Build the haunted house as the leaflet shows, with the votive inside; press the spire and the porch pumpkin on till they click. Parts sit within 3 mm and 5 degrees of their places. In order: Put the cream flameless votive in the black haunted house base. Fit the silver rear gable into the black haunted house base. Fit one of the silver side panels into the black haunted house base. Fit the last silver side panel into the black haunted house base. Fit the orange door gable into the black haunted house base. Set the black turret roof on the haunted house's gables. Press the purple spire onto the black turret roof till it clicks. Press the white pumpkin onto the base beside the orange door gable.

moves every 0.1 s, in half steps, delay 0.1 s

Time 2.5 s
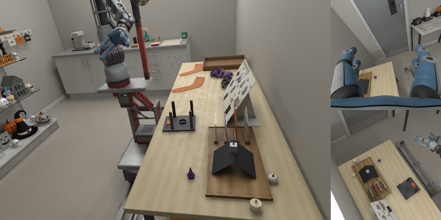C527 R440537493486529405409534524126t518426647i518574647m482574647r482426647e403463614

hold
hold
hold
B500500501
B502500504
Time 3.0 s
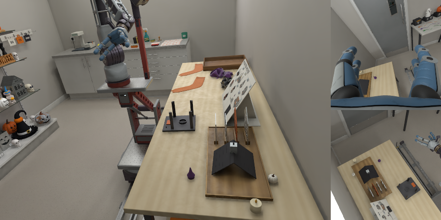C527 R440537492486529405409534524126t518426647i518574647m482574647r482426647e404463613

B504500507
B507500512
B510500516
B512500520
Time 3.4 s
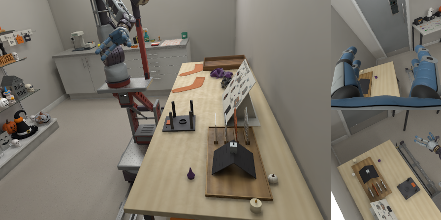C527 R443537492488529405408534522126t518426647i518574647m482574647r482426647e404463612

B515499524
B518499528
B521499532
B524498536
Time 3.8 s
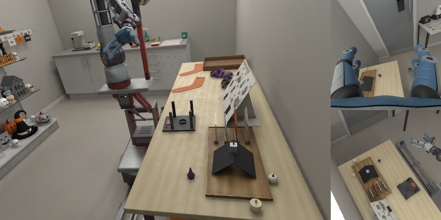C527 R453537488494529404407534516126t518426647i518574647m482574647r482426647e406463605

R498500501 B527497540
B530496543
B533494547
B537492550
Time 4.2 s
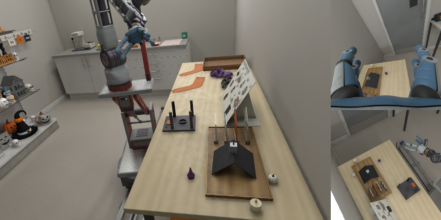C527 R469537483505529404406534505126t518426647i518574647m482574647r482426647e409463594

B541490553
B544488556
B547485559
B549482561
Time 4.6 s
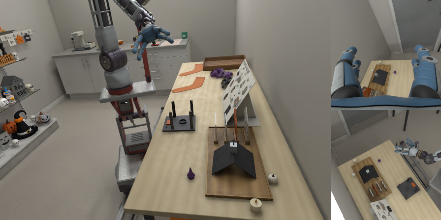C527 R489537477519529406406534491126t518426647i518574647m482574647r482426647e413463578

B552478563
B554474566
B556470568
B558466570
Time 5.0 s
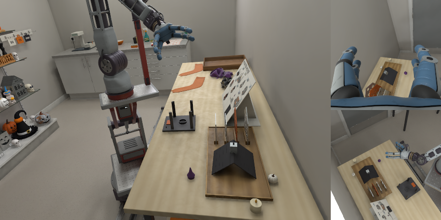C527 R510537472536529411409534474126t518426647i518574647m482574647r482426647e417463557

B559461572
B558457573
B557453574
B556448575
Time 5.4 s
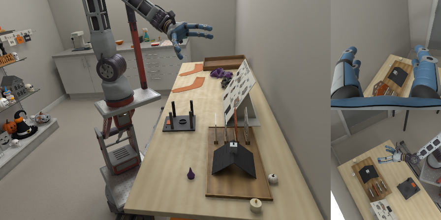C527 R529537468553529421417534456126t518426647i518574647m482574647r482426647e420463533

B555444576
B553440576
B549437576
B545435577
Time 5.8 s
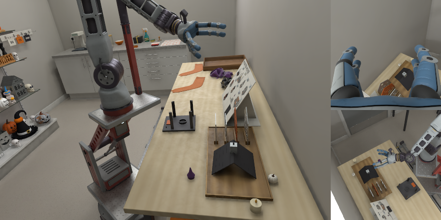C527 R542537468569529434428534439126t518426647i518574647m482574647r482426647e423463507

B541433577
B537431576
B533430575
B529431575
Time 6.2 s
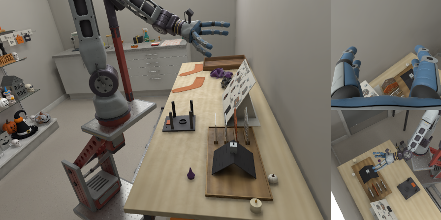C527 R548537470582529451443534425126t518426647i518574647m482574647r482426647e423463483

B524432574
B519433572
B515434570
B511437569
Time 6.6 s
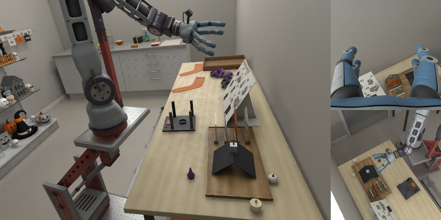C527 R547537476591529470461534414126t518426647i518574647m482574647r482426647e422463461

B507440567
B504443565
B501446562
B499450560
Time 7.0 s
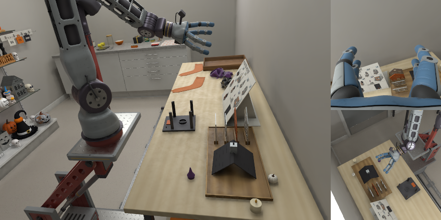C527 R540537483595529488478534408126t518426647i518574647m482574647r482426647e420463445

B497455557
B495459554
B494463551
B494466548
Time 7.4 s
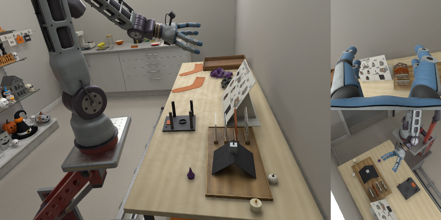C527 R529537491596529504494534406126t518426647i518574647m482574647r482426647e417463433

B493470545
B493473541
B493477537
B493480534
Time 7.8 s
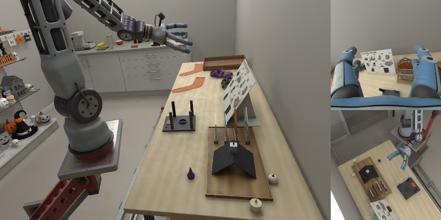C527 R517537499594529517506534406126t518426647i518574647m482574647r482426647e414463426

B494483530
B495485526
B495488522
B496491518
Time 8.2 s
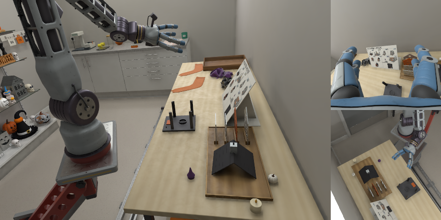C527 R509537504592529525514534407126t518426647i518574647m482574647r482426647e412463422

B497493514
B498496509
B498498505
hold
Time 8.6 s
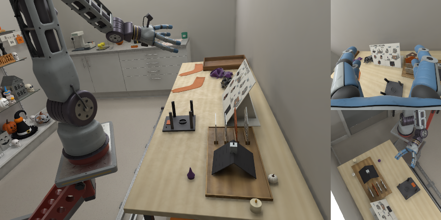C527 R504537506591529529518534408126t518426647i518574647m482574647r482426647e411463421

hold
hold
hold
E499500
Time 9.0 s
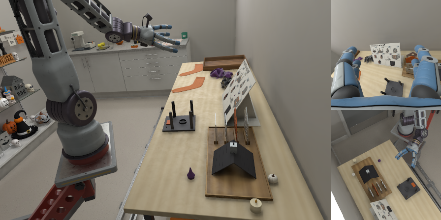C527 R504537506591529529519534408126t518426647i518574647m482574647r482426647e411463421

E485500
E458500
E424499
E391499
E369499
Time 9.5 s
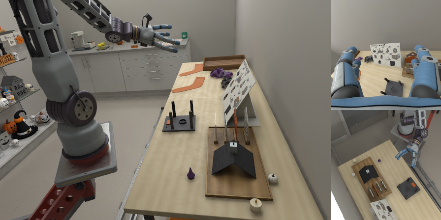C527 R504537506591529529519534408126t518426647i518574647m482574647r482426647e411463421

E360499
E367499
E388499
E422499
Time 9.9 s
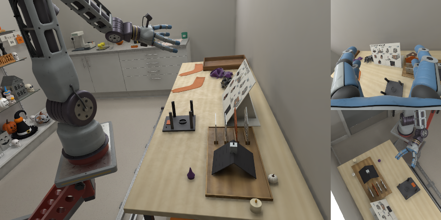C527 R504537506591529529519534408126t518426647i518574647m482574647r482426647e411463421

hold
hold
hold
hold
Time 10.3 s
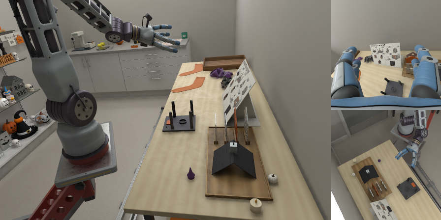C527 R504537506591529529519534408126t518426647i518574647m482574647r482426647e411463421

hold
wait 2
R507510486499504502500t500503500i500497500m500497500r500503500
R515524469496510505500t500507500i500493500m500493500r500507500
R526544442494518508500t500510500i500490500m500490500r500510500
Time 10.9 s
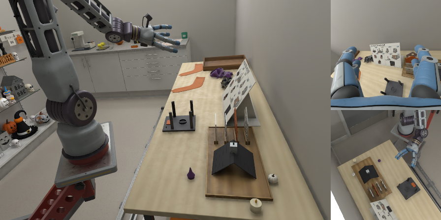C527 R504538505591530528518534408126t518427647i518573647m482573647r482427647e411463421

R536558422492526512500t500511500i500490500m500490500r500510500
R543568407490530515500t500509500i500490500m500490500r500510500
R545572404489532517500t500507500i500489500m500489500r500511500
R546574400491532518500t500505500i500489500m500489500r500511500
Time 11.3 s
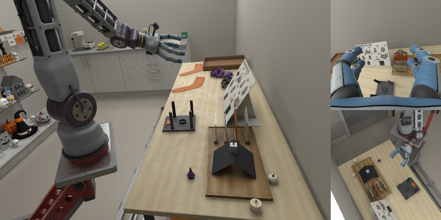C527 R511549490592538512500529404105t518440647i518561647m482561647r482439647e413463424

R546574400492532516500t500505500i500489500m500489500r500511500
R546572400494532517500t500506500i500489500m500489500r500511500
R546572402494532517500t500507500i500489500m500489500r500511500
R548572401496532518500t500508500i500489500m500489500r500511500
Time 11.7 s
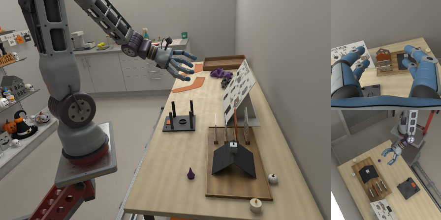C527 R521564469587549489476523406085t518446647i518548647m482548647r482452647e421464431

R548574401497530519500t500509500i500489500m500489500r500511500
R548574401500530518500t500509500i500495500m500495500r500505500
R546574400500530518500t500509500i500495500m500495500r500505500
R548572401500530518500t500508500
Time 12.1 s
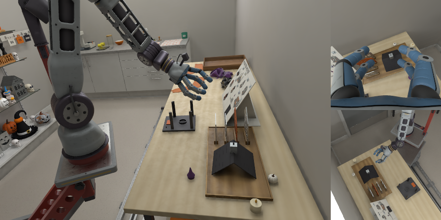C527 R530580448575559471453516413063t518457647i518536647m482536647r482464647e436467437

R546572400502530519500t500505500
R548572401505530518500t500501500
R549572399506530516500t500504499i500493499m500493499r500507499
R547574398506528516500t500503500i500499500m500499500r500501500
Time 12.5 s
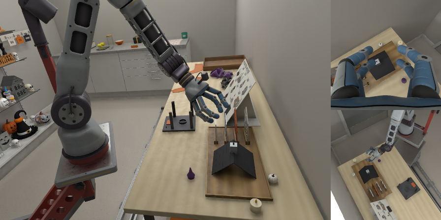C527 R540596427559569457434510426054t518464647i518534647m482534647r482466647e455473436

R547574398506528516500
R547572398508528515500i500503500m500503500r500497500
R549572399509528513500
R547572398512528512500
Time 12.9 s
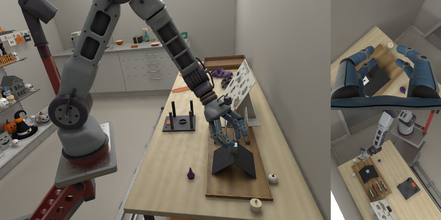C527 R550611406540577451419505441049t518467647i518532647m482532647r482468647e474483429

R546574400512528512500
R542578409511524510500
R538584423510520507500
R528586442506516505500
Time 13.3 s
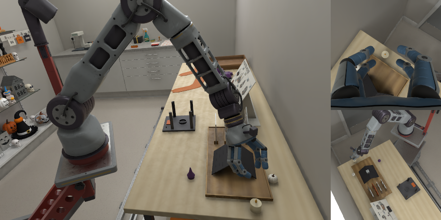C527 R559627385523584451409501458050t518467647i518533647m482533647r482467647e490497418

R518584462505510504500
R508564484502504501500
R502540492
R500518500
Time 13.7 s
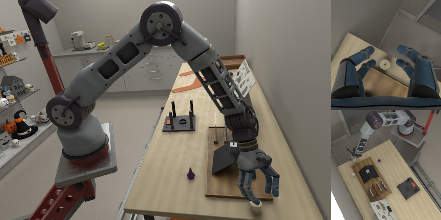C527 R563644376516587453406499466050t518467647i518533647m482533647r482467647e500511411

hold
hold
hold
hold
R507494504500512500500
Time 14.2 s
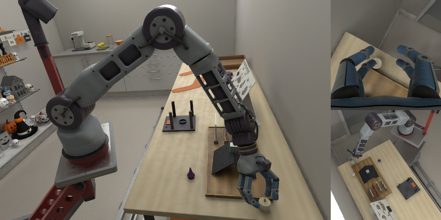C527 R563646376517586453406500466050t518467647i518533647m482533647r482467647e501513411

R515492510500524500500
R529514519500544500500
R535542524500556500500
R527560522502540501500
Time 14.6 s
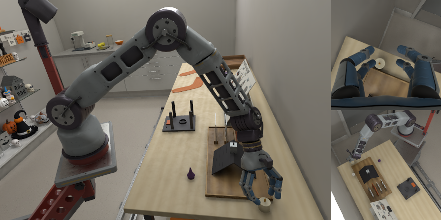C527 R566646378509586450402500482050t518467647i518533647m482533647r482467647e504516413

R509558509500516500500
R500546500
R500532500
R500514500
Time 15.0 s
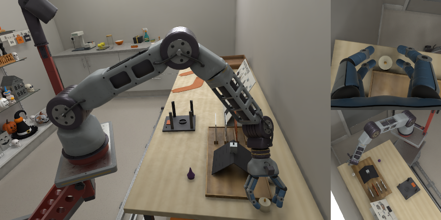C527 R569658381499586450400500501050t518467647i518533647m482533647r482466647e510530415

hold
R500500500
hold
Rm500491500r500509500
Rm500491501r500509501
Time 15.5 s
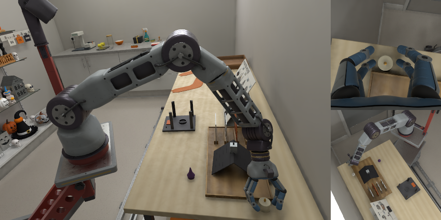C527 R569659381500586450400500500050t518467647i518533647m482533647r482466647e511531415

Rm500491501r500509501
Rm500491500r500509500
Rm500489499r500510499
Rm500489499r500511499
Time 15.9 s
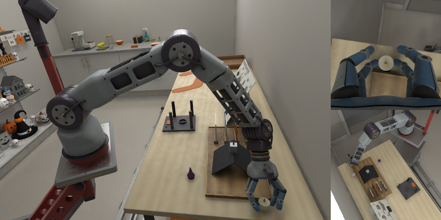C527 R569659381500586450400500500050t518467647i518533647m482525648r482475648e511531415

hold
Rm500489498r500511498
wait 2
R500492500
R500482500
R500464500
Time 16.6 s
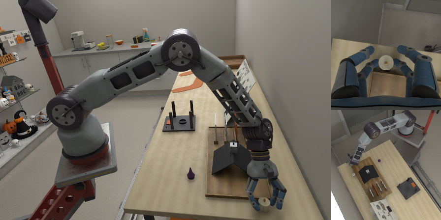C527 R569658381500586450400500500050t518467647i518533647m482524649r482476649e510530415

R500456500
R500460500
R500474500
R500486500
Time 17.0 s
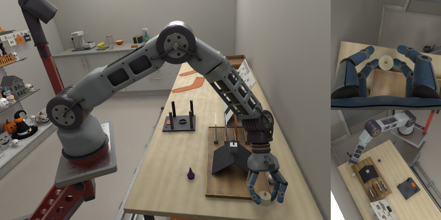C527 R569650381500587450400500500050t518467647i518533647m482524649r482476649e508525415

hold
hold
hold
R500482500
R498460504501502498500
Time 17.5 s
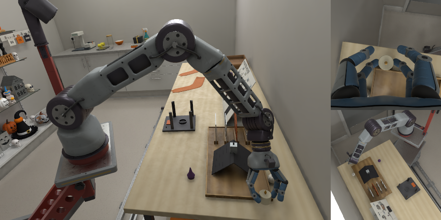C527 R569649381500586450400500500050t518467647i518533647m482524649r482476649e507523415

R491434514496516485500
R486422524494532471500
R482428533494544462500
R479446534496550458500
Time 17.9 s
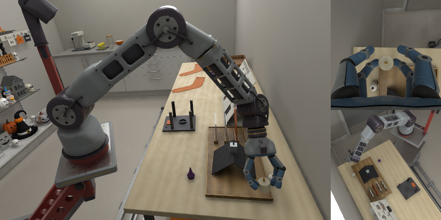C527 R567635384505585447402514515050t518467647i518533647m482524649r482476649e502514417

R480464537500552458500
R478470536502552459500
R478478536506552461500
R478482536510552461500
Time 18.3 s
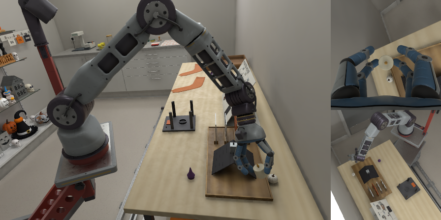C527 R562628391510583445422541548050t518467647i518533647m482524649r482476649e496504423

R478486536516554463500
R480488537518554464500
R479492534518554467500
R479494534520554468500
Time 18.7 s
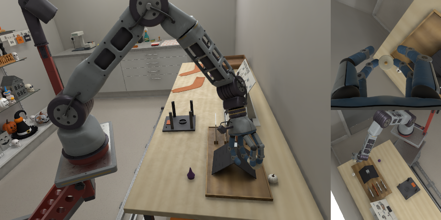C527 R558625399512586450459551576050t518467647i518533647m482524649r482476649e491499426

R479494534523556471500
R481494535524556474500
R480496532526556475500
R480498532526556475500
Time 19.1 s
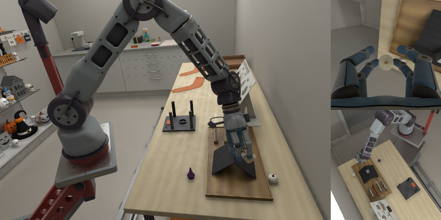C527 R554624407512590459503541591050t518467647i518533647m482524649r482476649e487494427

R480498532527558477500
R479500534527558482500
R480498532528556483500
R480498532528556483500
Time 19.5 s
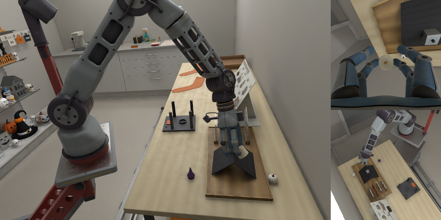C527 R549624414512595471546520586050t518467647i518533647m482524649r482476649e483491427

R481500531529558485500
R480500532530558488500
R480500532530558488500
R479498534528558487500
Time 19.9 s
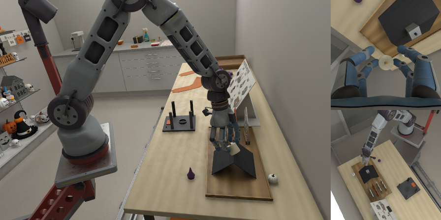C527 R545624421514598486579498562050t518467647i518533647m482524649r482476649e480488426

R482498533528560489500
R479500534529560492500
R478500536529558492500
R479498539527558491500
